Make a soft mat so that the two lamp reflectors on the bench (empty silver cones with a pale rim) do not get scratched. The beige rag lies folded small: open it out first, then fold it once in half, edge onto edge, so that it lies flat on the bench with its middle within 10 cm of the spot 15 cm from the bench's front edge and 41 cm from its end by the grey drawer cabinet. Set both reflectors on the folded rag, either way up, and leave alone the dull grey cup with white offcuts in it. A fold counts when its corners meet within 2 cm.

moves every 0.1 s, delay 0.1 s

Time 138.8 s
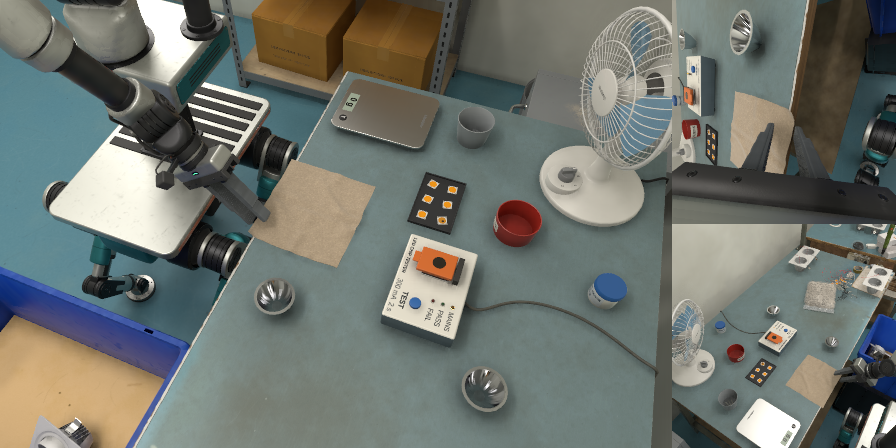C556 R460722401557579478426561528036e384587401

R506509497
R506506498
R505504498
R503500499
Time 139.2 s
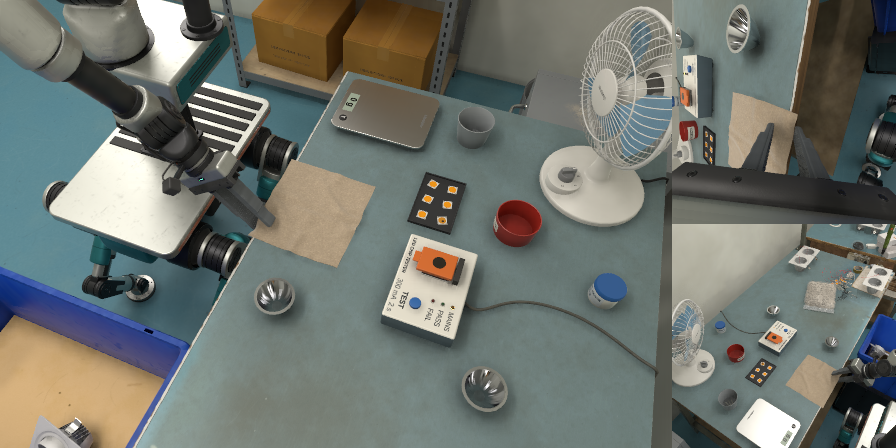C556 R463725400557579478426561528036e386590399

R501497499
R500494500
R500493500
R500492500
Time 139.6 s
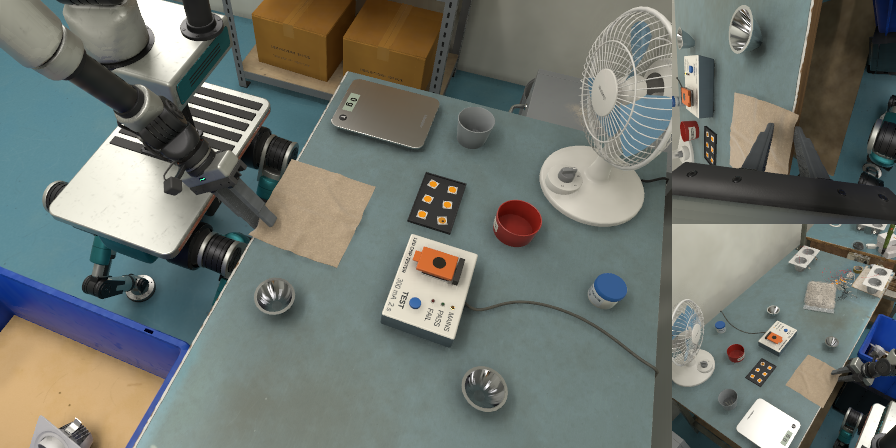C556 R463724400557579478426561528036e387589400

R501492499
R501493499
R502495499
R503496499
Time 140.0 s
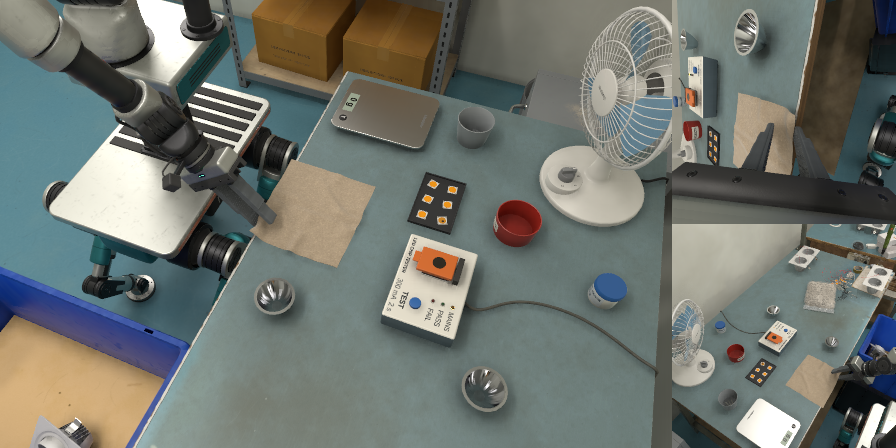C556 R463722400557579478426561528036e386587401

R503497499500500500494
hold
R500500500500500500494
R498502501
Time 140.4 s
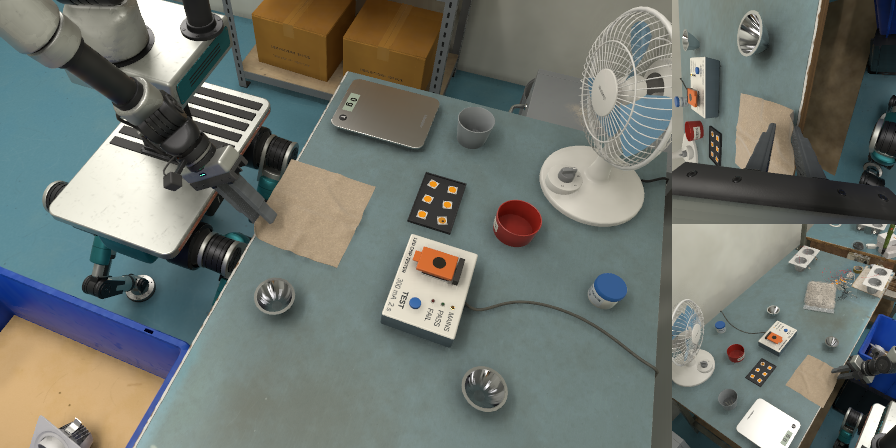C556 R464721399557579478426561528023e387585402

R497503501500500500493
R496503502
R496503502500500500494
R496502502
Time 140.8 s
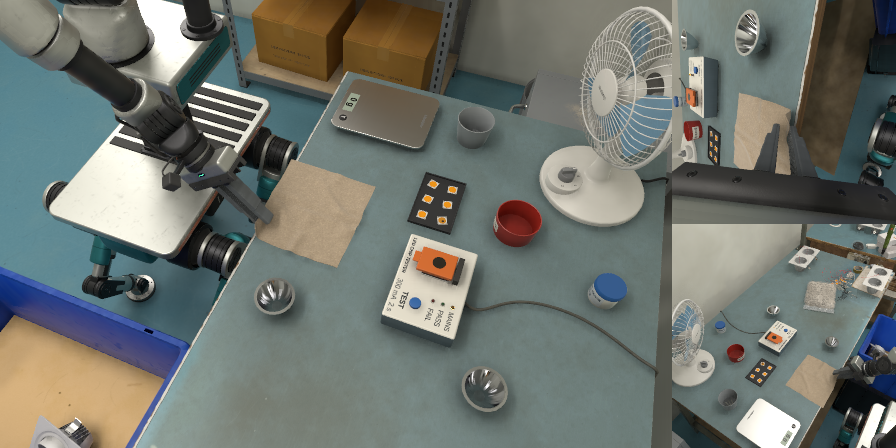C556 R463722400557579478426561528010e386586402

R496502501500500500497
R497502501
R497503501500500500495
hold
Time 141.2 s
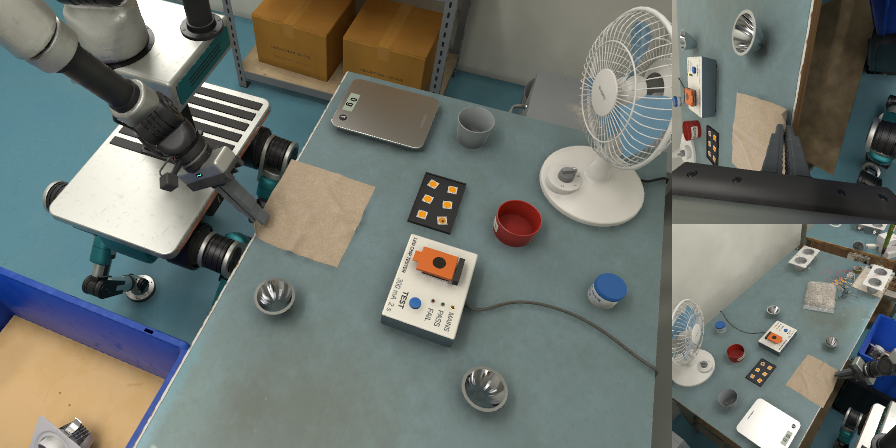C556 R462722400557579478426561528002e385587401

R498502501
hold
hold
hold
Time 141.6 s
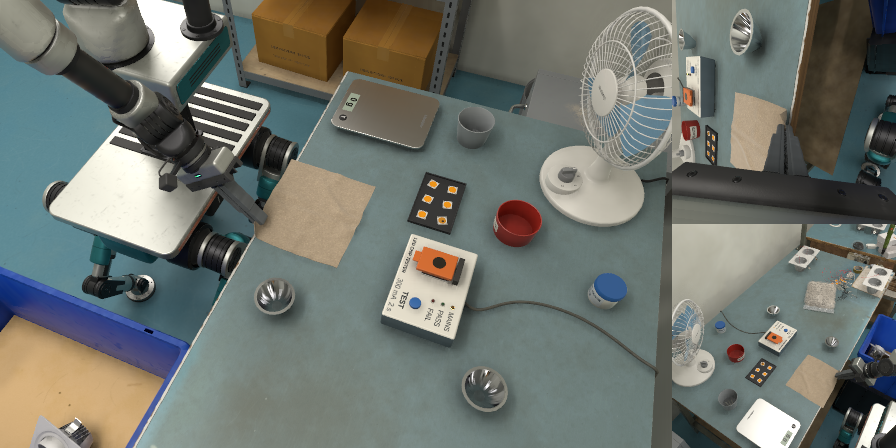C556 R461723400557579478426561528002e385588401

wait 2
R501497500500500501500
R501493500501500503500
R502489501502500505500
R504485501503500507500
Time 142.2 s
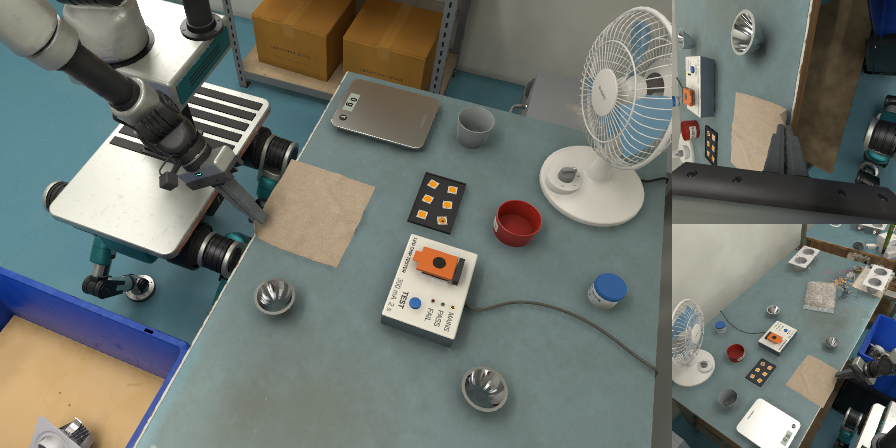C556 R461722400556580478426560529002e386586402

R507482501503500509500
R511480500504500511500
R514481499505500513500
R516483499506500514500
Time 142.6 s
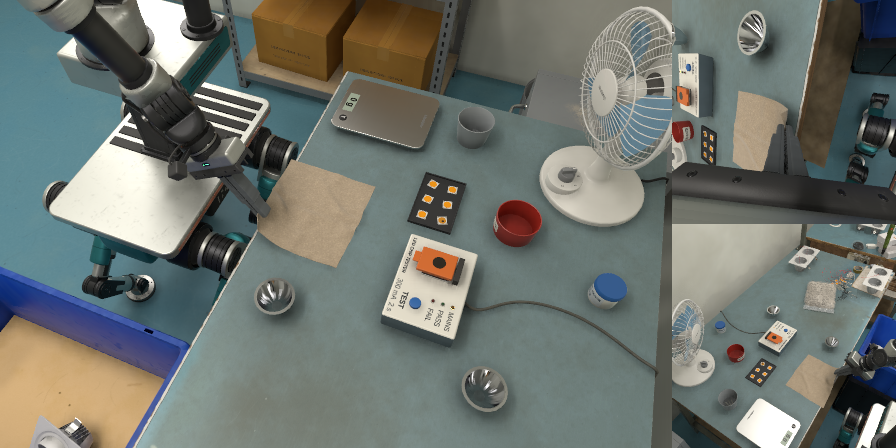C556 R464716401547586482419550531002e393575411

R519484500506500515500
R520485500506500515500
R521486499505500515500
R521488498505500515500
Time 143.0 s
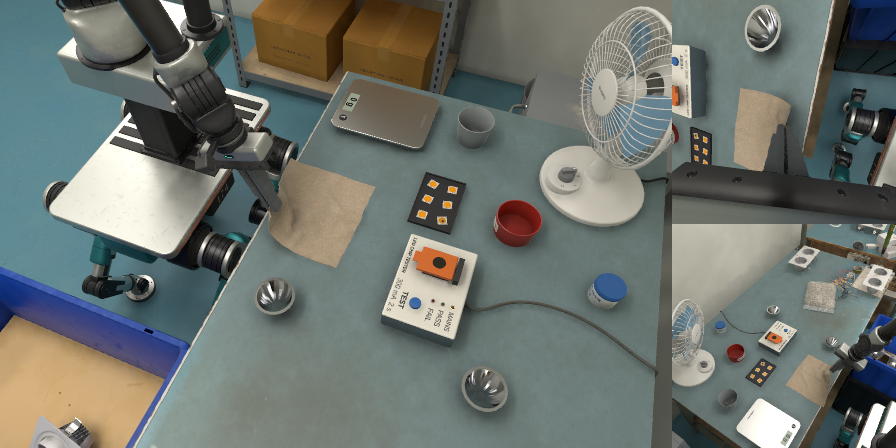C556 R470711400531594489412533534002e410566425

R522491498505500514500
R523494498505500514500
R521496498504500513500
R519497498504500512500
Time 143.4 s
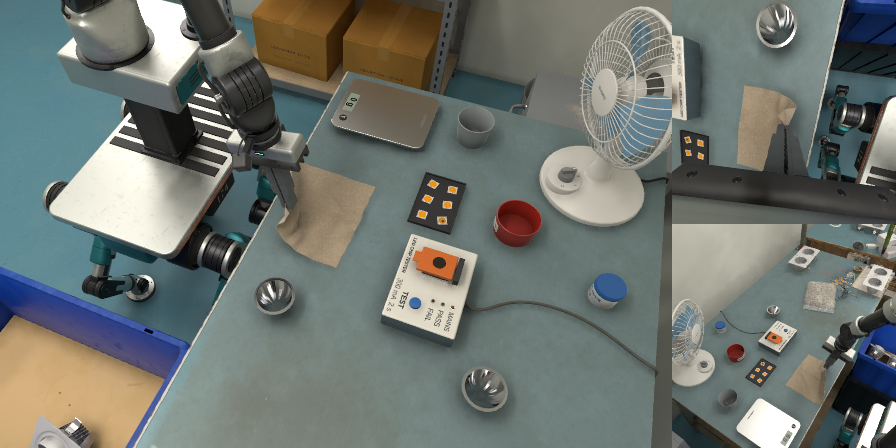C556 R478708400515599495408516536002e426566437

R515497498503500510500
R511498498502500507500
R506499499501500504500
R503500500
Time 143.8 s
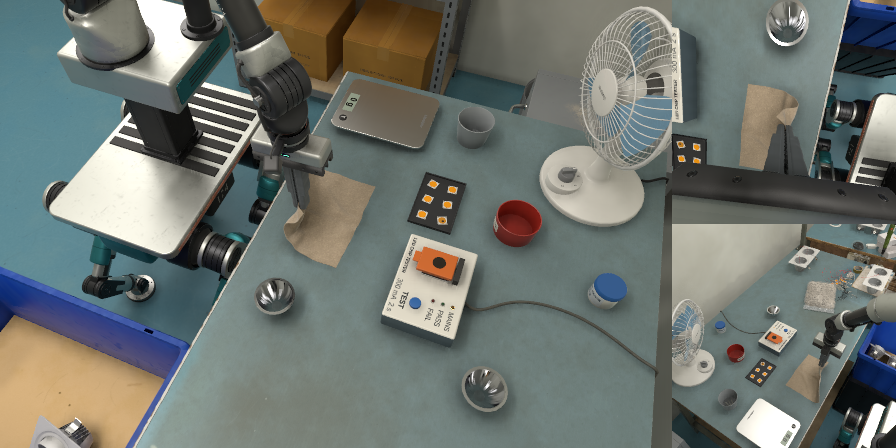C556 R483707399504600498407504536002e435570440

hold
hold
hold
hold
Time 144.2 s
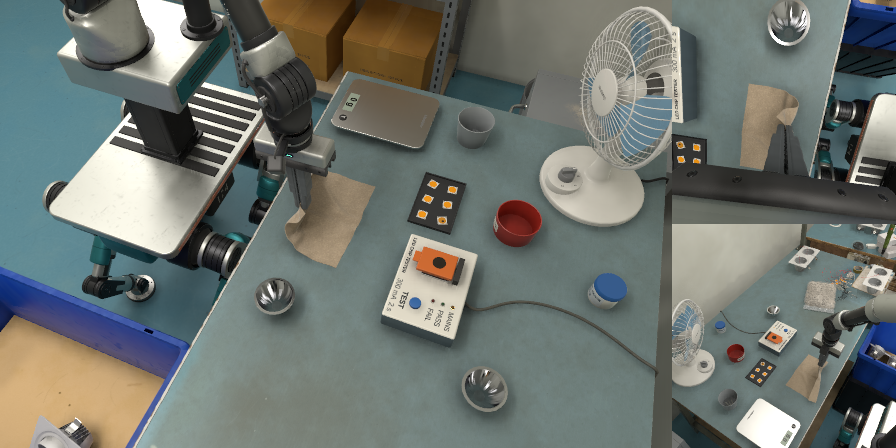C556 R483707399503600499407504536002e436571440

hold
hold
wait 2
R502500500501500501500
R505500499501500503500
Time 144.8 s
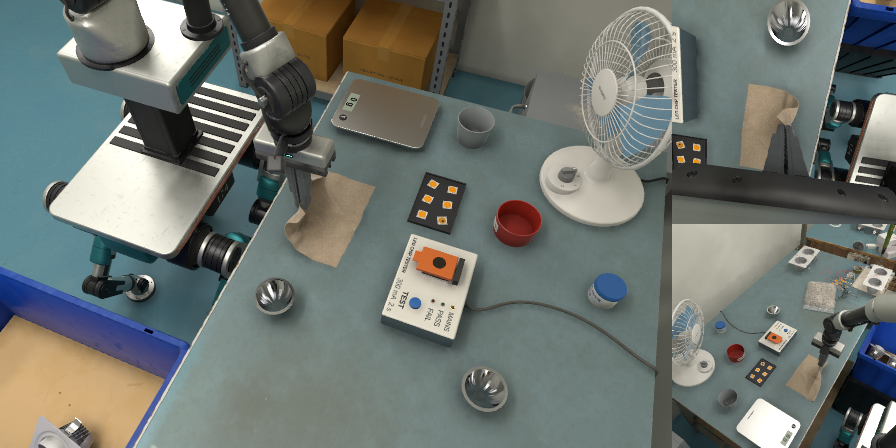C556 R483707399503600499407504536002e436571440

R508501499502500504500
R511502498502500506500
R514502497503500507500
R517504496503500509500
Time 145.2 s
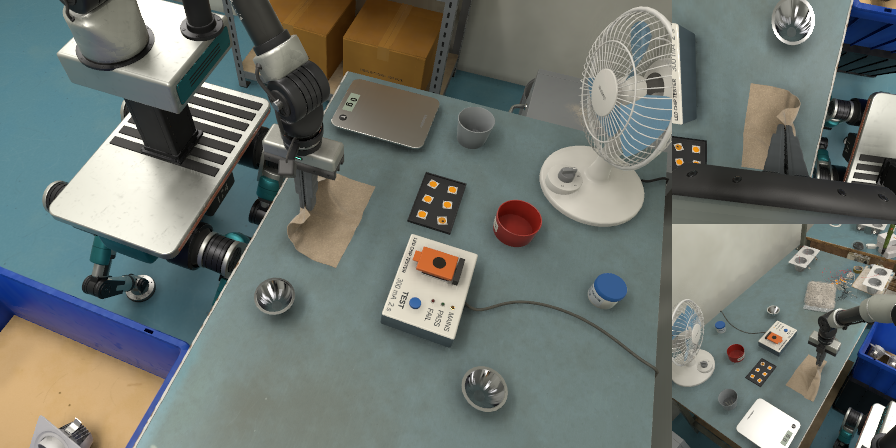C556 R485707399499600500407499536002e439574440

R518505495503500509500
R518506494503500510500
R517507493504500510500
R516508492504500510500
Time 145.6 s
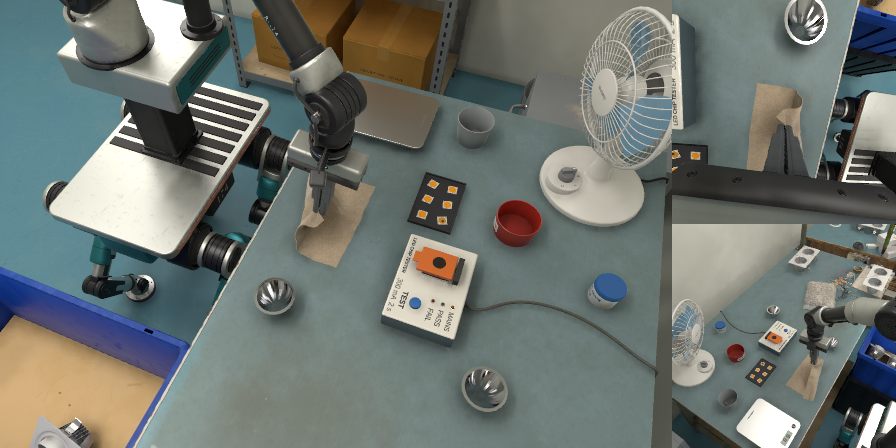C556 R491709397489599504407488536002e447582438

R515510491504500509500
R514511491503500509500
R512511490503500509500
R509510491503500508500
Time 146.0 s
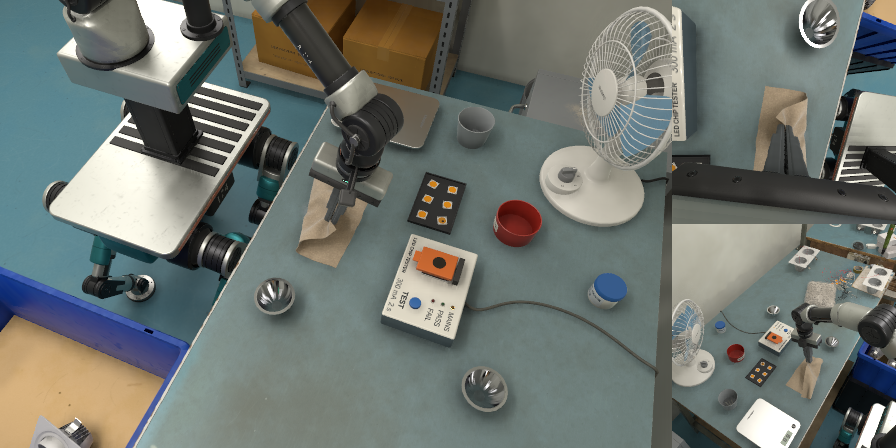C556 R497712394476597509410474535002e454596435

R506508493503500506500
R503506495502500505500
R502504497
hold
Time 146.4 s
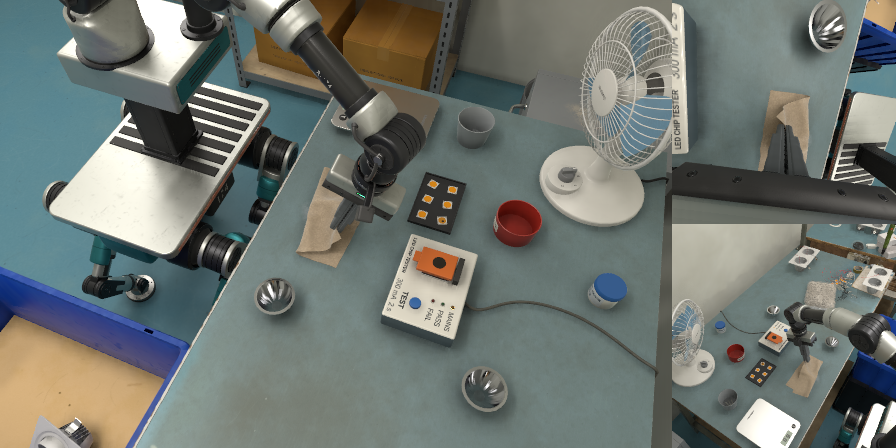C556 R499715391469594512412466534002e458608431

R500501500
hold
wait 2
R501501499
R501502497
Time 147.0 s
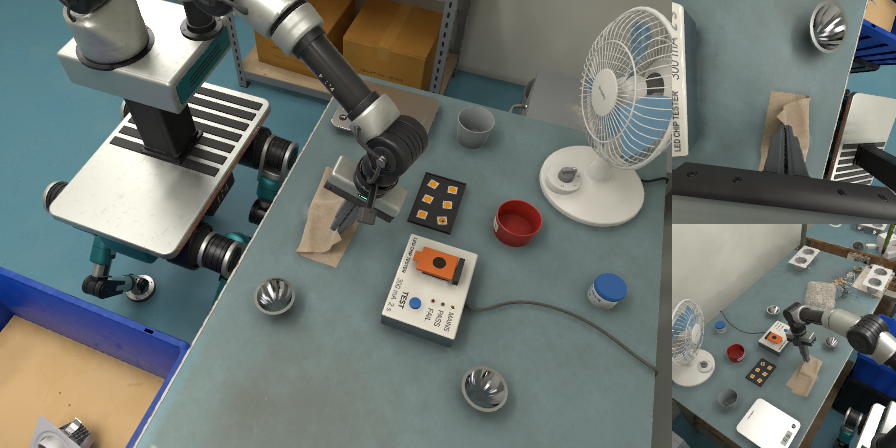C556 R499716391468594512412466534002e459610431

R502504495
R503504493500501501500
R503506492501502501500
R503507491
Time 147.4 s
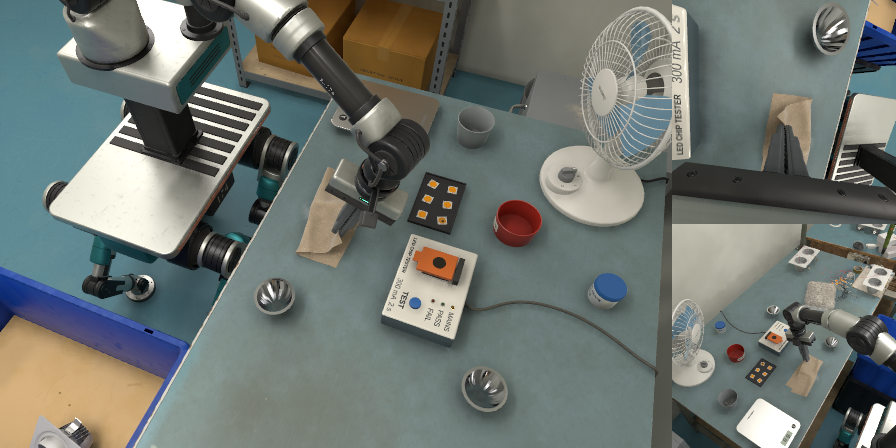C556 R500716390468594512413465534002e459613430

R502507489
R501507490500501500500
R500507490
R499507491500501501500
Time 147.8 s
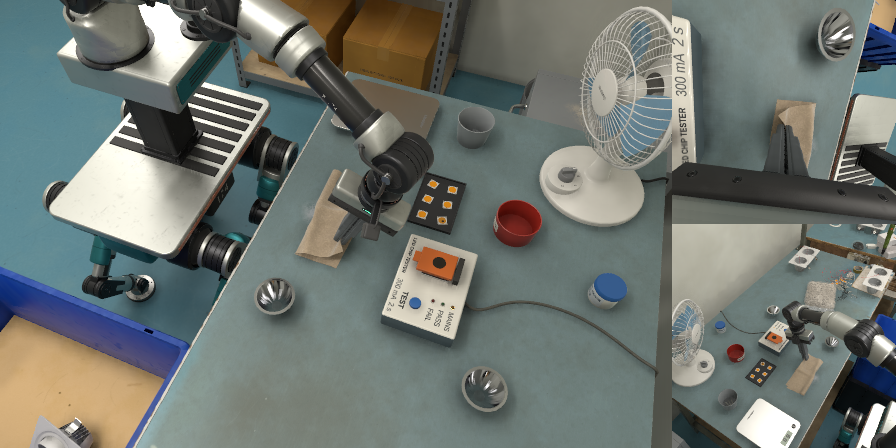C556 R501719387467594514413465535002e459620427

R499506492500501501500
R499504494
R500502497
hold
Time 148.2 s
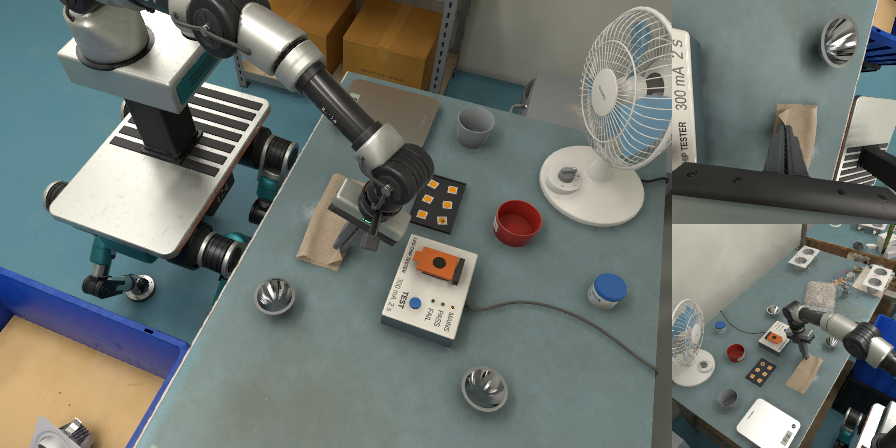C556 R500721384467593514414464536002e459625425

hold
hold
R500502499
R500503498500500499500
R500505498
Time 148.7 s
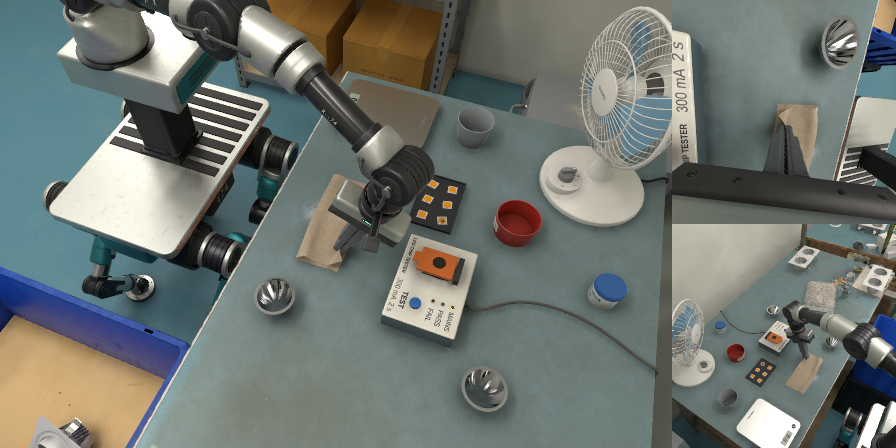C556 R501721383467593514414464536002e459626425

R500505498499499498500
hold
hold
R500500499500500500500
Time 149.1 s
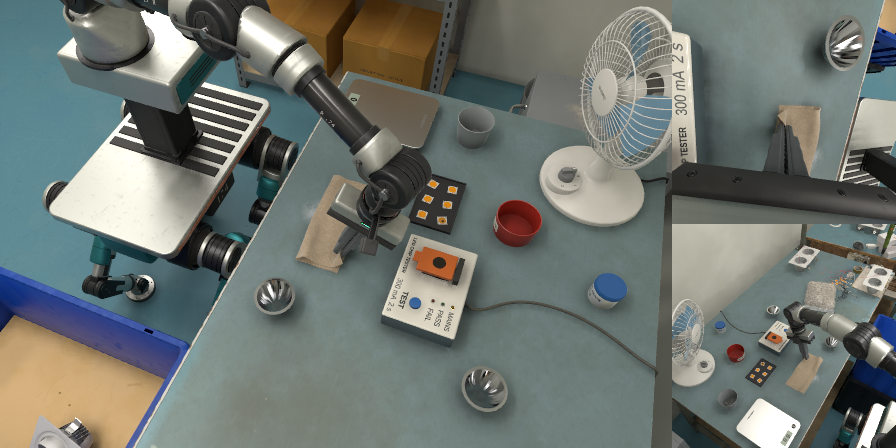C556 R501723383468594513413466536002e458625425

hold
hold
hold
R501499500499500499514
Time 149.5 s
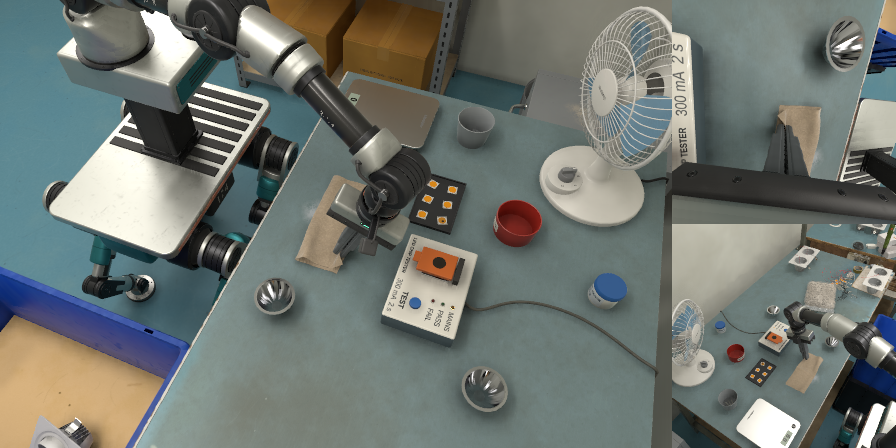C556 R501723382468594513413466536002e458625425

R503498500499500497517
R504497500498500496500
R504498499498500496509
R503497499498500496500
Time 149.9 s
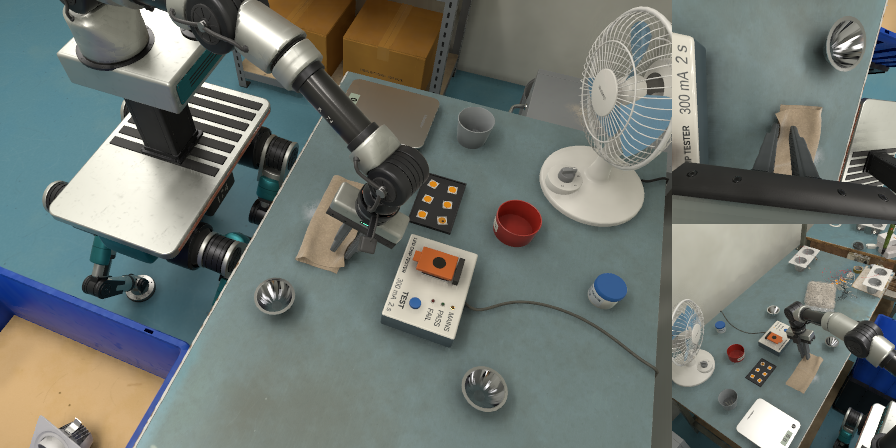C556 R501722382470595512413468536019e458622425

R503497499498500496500
R502497499499500496500
hold
hold
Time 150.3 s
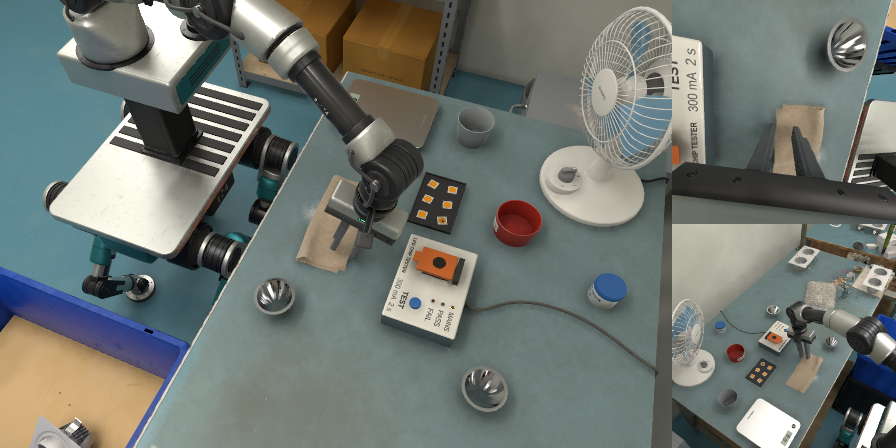C556 R502721382475596510411473537028e457616426

hold
hold
R499500499499500499500
R498499499499499497500
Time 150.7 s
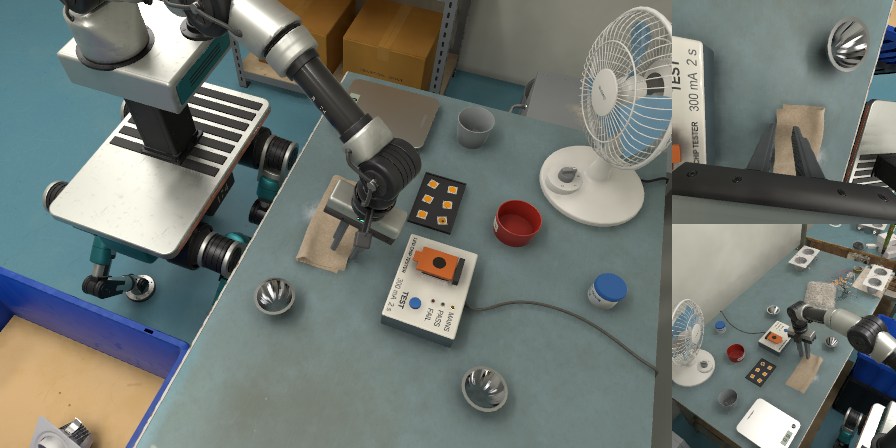C556 R502721382476597510411474537028e457616426

R495497498498498495500
R492497498497498493500
R489498497497498492500
R487500497497498491500
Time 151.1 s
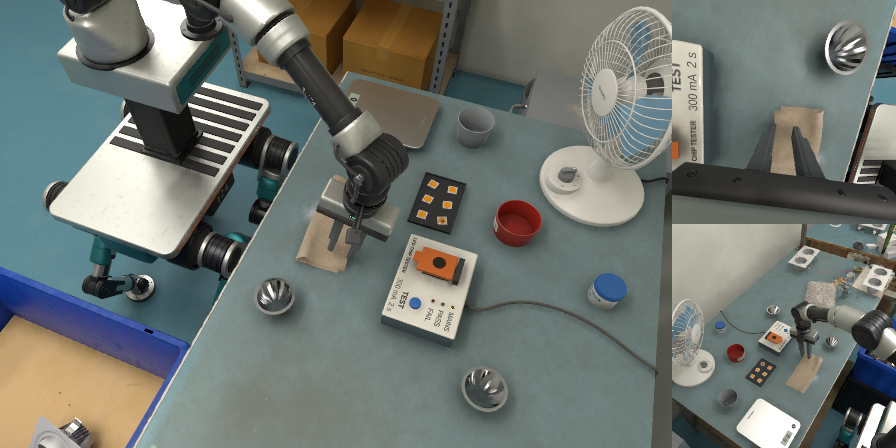C556 R501721381482598507409481536028e455609427

R486502495497498491500
R486503495497498492500
R489505496497498493500
R491507497498498494500
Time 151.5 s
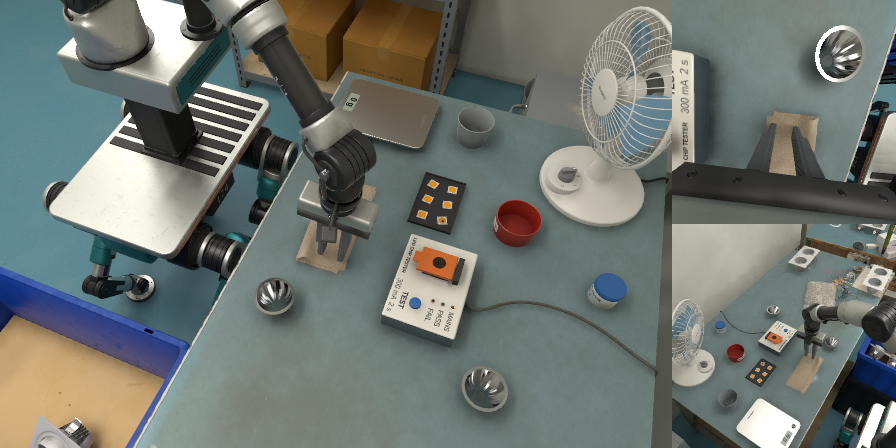C556 R497721380491600504407490534028e450599427

R495507498498499496500
R497507499499499497500
R499504499
hold
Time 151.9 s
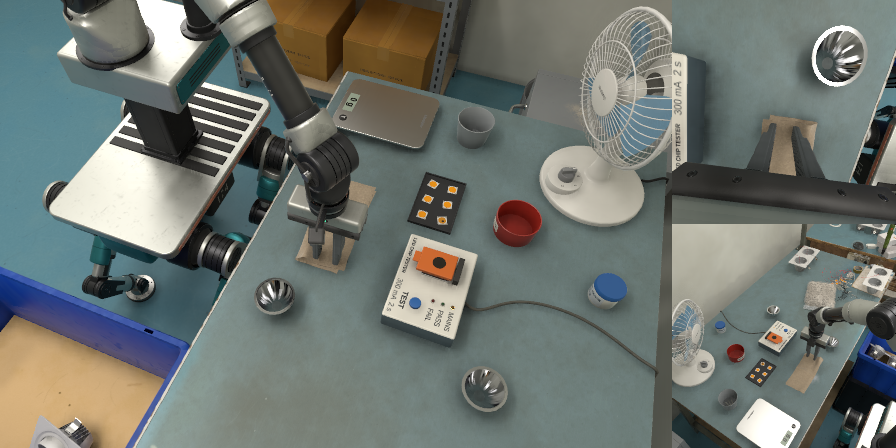C556 R494724379497600501406497533028e448595426

hold
R500500500
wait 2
R500501500
hold
R500502500
R500502500
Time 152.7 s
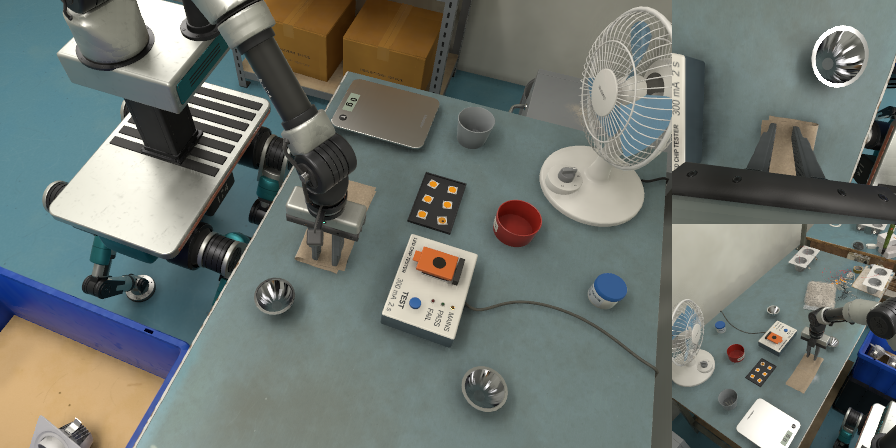C556 R494724379498600501406497533028e447596425

R500503500
R500503500
hold
R500503500
